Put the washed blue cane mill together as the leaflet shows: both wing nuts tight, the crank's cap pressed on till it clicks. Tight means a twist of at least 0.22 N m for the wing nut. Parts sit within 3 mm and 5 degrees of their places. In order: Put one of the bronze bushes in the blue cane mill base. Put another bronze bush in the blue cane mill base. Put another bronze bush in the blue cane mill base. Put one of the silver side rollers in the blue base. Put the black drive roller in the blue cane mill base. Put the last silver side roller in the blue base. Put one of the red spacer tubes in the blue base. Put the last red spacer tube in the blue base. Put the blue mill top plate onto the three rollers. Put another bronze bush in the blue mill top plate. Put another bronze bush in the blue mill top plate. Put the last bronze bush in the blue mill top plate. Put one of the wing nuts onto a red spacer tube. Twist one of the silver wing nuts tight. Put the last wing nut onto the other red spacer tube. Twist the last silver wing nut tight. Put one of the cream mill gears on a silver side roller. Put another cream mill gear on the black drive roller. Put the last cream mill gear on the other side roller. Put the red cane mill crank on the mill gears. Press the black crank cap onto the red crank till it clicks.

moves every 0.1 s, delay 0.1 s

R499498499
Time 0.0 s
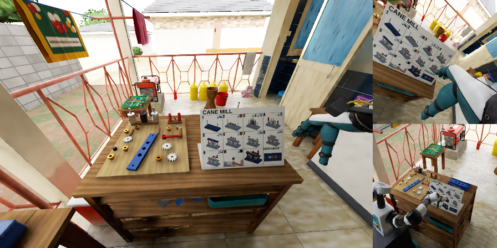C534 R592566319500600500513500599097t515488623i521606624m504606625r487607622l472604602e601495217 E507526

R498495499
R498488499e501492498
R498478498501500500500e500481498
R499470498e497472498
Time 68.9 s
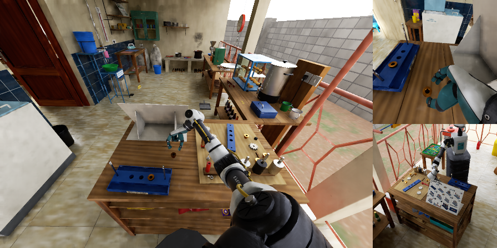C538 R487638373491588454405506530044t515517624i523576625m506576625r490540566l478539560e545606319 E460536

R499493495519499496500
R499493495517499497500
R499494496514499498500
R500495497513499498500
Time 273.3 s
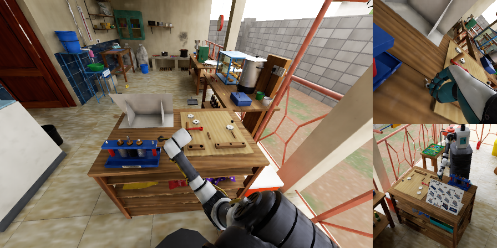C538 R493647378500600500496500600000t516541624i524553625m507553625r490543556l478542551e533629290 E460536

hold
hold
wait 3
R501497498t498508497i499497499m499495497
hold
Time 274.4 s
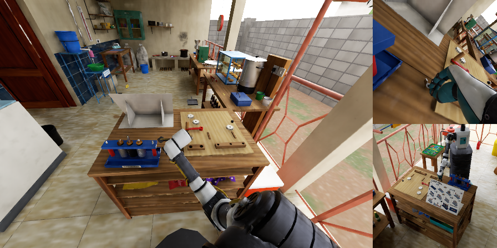C538 R493647378500600500496500600000t515541624i524553625m506553625r490543556l478542551e533629290 E460536

R501502495509499502500
R501500496508500502500t499506498i499498499m500496498
R500500497505500502500t499502500i500499500m500499500
R500499498502500501500t500499500i500501500m500501500
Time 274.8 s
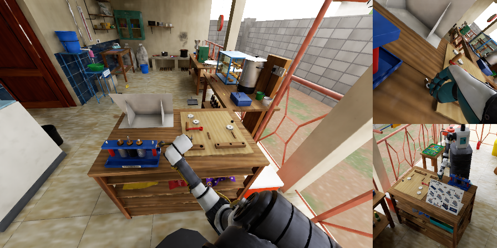C538 R493648378498599510495490599000t515541624i524553625m506553625r490543556l478542551e536631285 E460536

R500499499t500497500i500503500m500503500
Rt500495500i500505500m500505500
Rt500484500i501517501m500514500r500500503l500499504
Rt500486500i500514500m500514500r500499504l500499503
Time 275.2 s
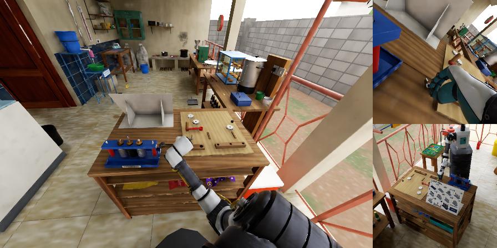C538 R493648377497599512495488599003t515538624i524555625m506556625r490543556l478542551e537631284 E460536

Ri500510500m500510500r500498507l501498506
Rr500499504l500500503
Rr500501503l500500503
Rr500500502l500500502
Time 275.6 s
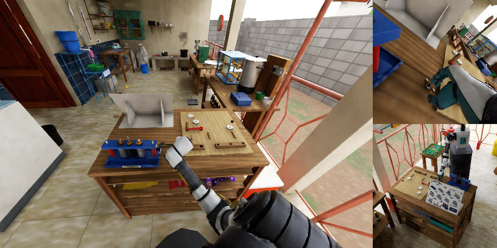C538 R493648377497599512495488599030t515525624i524569625m506569625r490541562l478540556e537631284 E460536

Rr500500502
hold
Rr500499501l501500501
Rr500499501
hold
R499498499500502500500r500500501l500499501
R498498500499507500500r500500501
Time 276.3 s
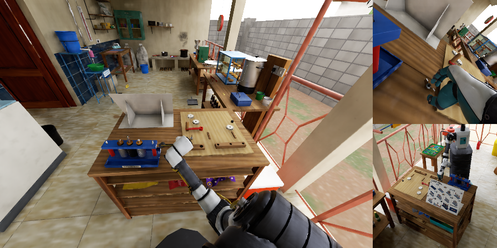C538 R493648377497599512495488599031t515524624i524569625m506569625r490540565l479540559e537631284 E460536

R497499501497511500500
R496499502496514500500
R495499502496516500500
R495499502496518499500
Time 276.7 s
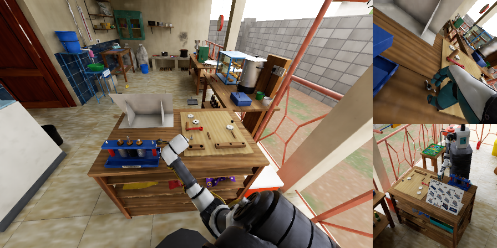C538 R492648378498600508511492599031t515524624i524569625m506569625r490540566l479539560e531631285 E460536

R496499502496517499500
R497498503496516499500
R497499502497514500500
R497498502497513500500
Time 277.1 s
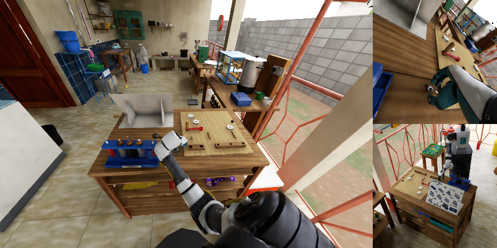C538 R491648379500600503533497594031t515524624i524569625m506569625r490540566l479539560e521629288 E460536

R498501501498509500500
R499505500
R500506498500501500500
R500503498
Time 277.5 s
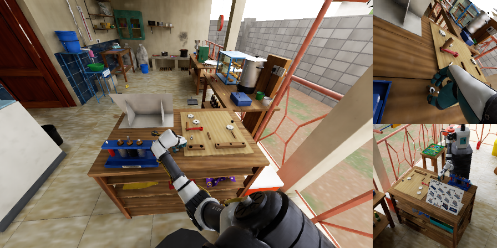C538 R491650380500600500543500590031t515524624i524569625m506569625r490540566l479539560e517627290 E460536

hold
hold
Rt500504500i500496500m500496500
R500498499
Rt500504500i500496500m500495500
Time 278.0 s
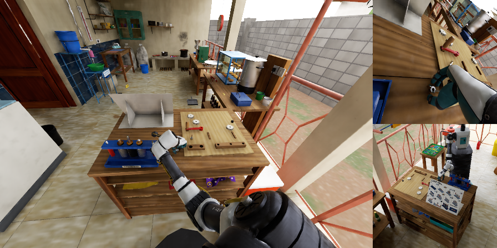C538 R490651380500600500543500590029t515525624i524569625m506569625r490540566l479539560e517627290 E460536

Rt499504500i500496500m500495500
Ri500496500m500496500
Rt500504500i500496500m500495500
Rt500504500i500496500m500495500
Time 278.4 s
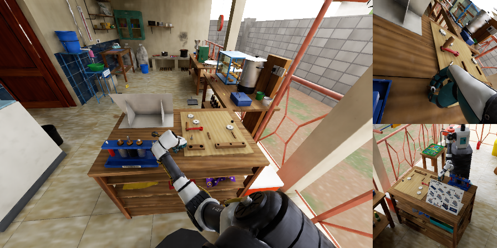C538 R490651380500600500543500590018t515530624i524563625m506562625r490540566l479539560e517627290 E460536

Rt500504500i500496500m500495500
Rt500502500i500496500m500495500
Rt500499500i500495500m500501500
Rt500505498i499499499m500498498r500500499
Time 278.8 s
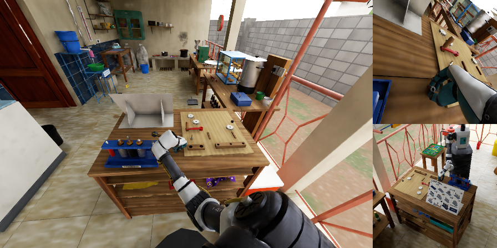C538 R491651380500600500543500590012t515532625i524559625m506558626r490540566l479539560e517627290 E460536

Rt501512497i499497499m500496498r500500497l501501498
Rt501512497m500495498
Ri499496498r500500497l501500497
Ri499495498m500495498r500500497l500500497
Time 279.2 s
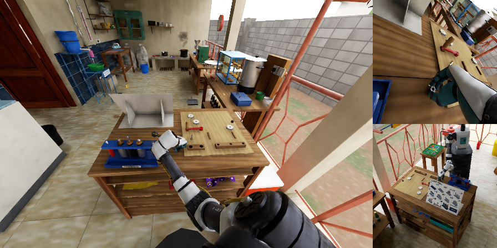C538 R491651380500600500543500590010t515534624i524559626m506558625r490540564l479540558e517627290 E460536

R500498499r500500497
R500495499r500500497l500500498
R500491499r500500497l500501498
R499485499500497500500
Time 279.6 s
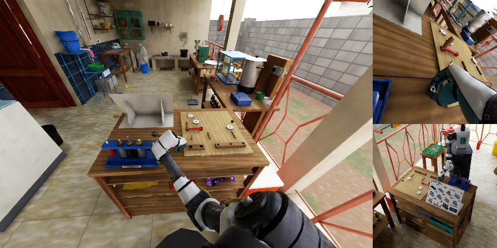C538 R491651380500600500543500590009t515534624i524559625m506557625r490540561l479540555e517627290 E460536

R498480498500492499500r500501497l500501498
R497477498500487499500
R496477498500484500500l500501498
R495476497500482500500
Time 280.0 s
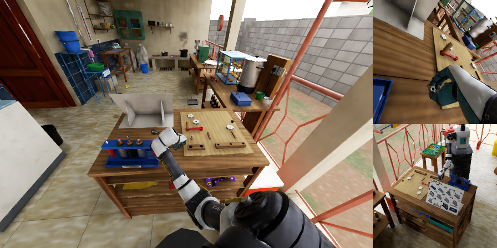C538 R490644380501600500535499594009t515534624i524559625m506557625r490541557l478541553e517627291 E460536

R494475496501480500500r499501499
R492472495501480500500
R490470495500480500500
R488469494500481500500r500502499
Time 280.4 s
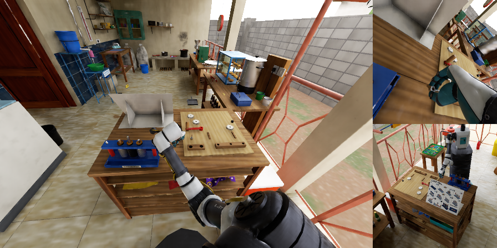C538 R487635379501600501509499600009t515534624i524559625m506557625r490542556l478542551e520626293 E460536

R485471492500481500500
R482473491500481500500
R479475490500480500500
R478476489500480500500
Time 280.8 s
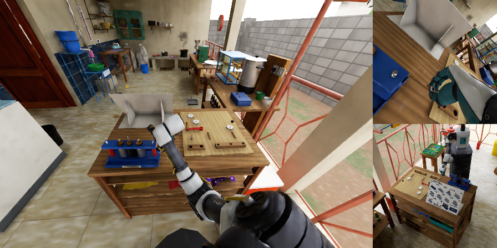C538 R482624376501600501483499598009t515534624i524559625m506557625r490543556l478542551e518624297 E460536

R477478488500480500500
R475480487500481501500
R473481487500481501500
R473482487500480500500
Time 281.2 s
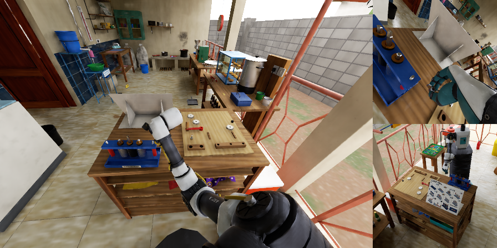C538 R473616372501600502456499590009t515534624i524559625m506557625r490543556l478542551e512621299 E460536

R474483487500480500500
R477487488500483500500
R480492489500486501500
R486499492500490500500
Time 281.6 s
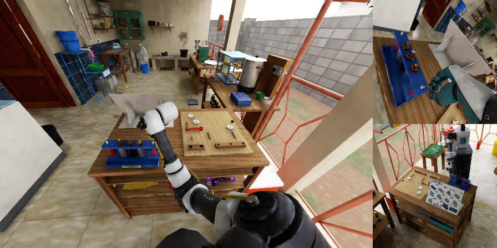C538 R463610368500600502434499576009t515534624i524559625m506557625r490543556l478542551e504618300 E460536

R492505495500494500500
hold
R499501498
R500499499
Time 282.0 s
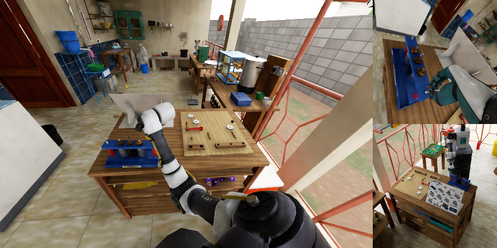C538 R459611366500600502427499569009t515534624i524559625m506557625r490543556l478542551e503618299 E460536

hold
hold
R500502499501500500500
R500506499
R500508498
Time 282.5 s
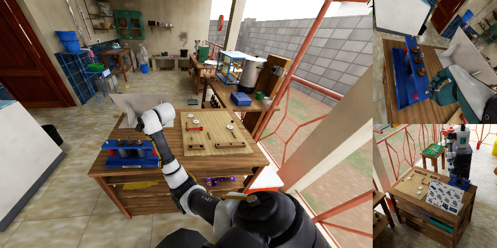C538 R459612366500600502427499569009t515534624i524559625m506557625r490543556l478542551e503618299 E460536

R500507498
R500507499
R500506499
R500506499
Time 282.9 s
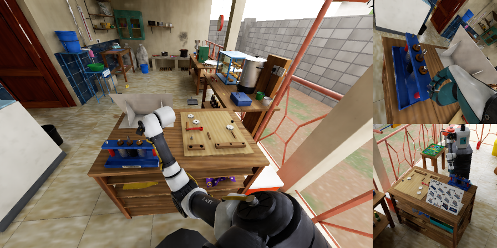C538 R459616366500600502427498569009t515534624i524559625m506557625r490543556l478542551e504620297 E460536

R500505499
R500503498
hold
R499500499t502510497i499494498m500495498
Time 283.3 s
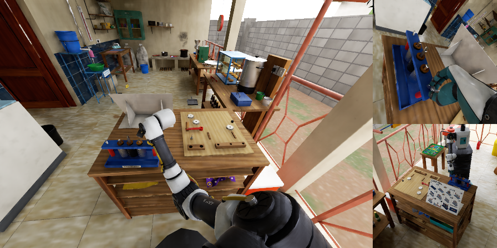C538 R459618366500600502427498569009t515534624i524559625m506557625r490543556l478542551e505621296 E460536

Ri499495498
Rt502511497
R500500498500508500500t502514495i498494498m499494497
R500500498500523501500
R499500499500535501500
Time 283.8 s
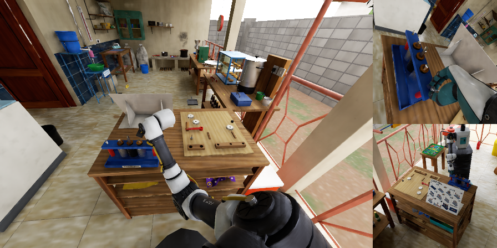C538 R459618366500600502430498571009t515534624i524558625m506556625r490543556l478542551e504621296 E460536

R499499499500540501500t502513496m500495498
R499499499500541500500
R500499499501542500500
R499499499501533500500t501507498i499497499m500497499
